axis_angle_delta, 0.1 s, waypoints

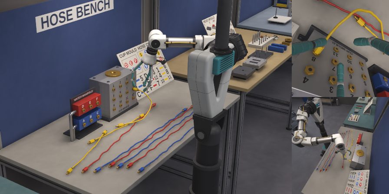R 630 -366 159, 23 14 -96, -17 98 11, 60, tips 0 -37 200, 31 18 199, -31 18 199. Base. Camera -831 1565 1159, 54 -74 -40, -80 -60 0

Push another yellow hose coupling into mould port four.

position: -1.2 6.3 -2.1; rotation: -0.04 0.08 1.00 16.1; gripper: 6.2; thumb: 0.0 0.0 0.0; index: 0.1 0.0 0.0; middle: -0.2 0.1 0.0
base: 0.0 0.0 0.0
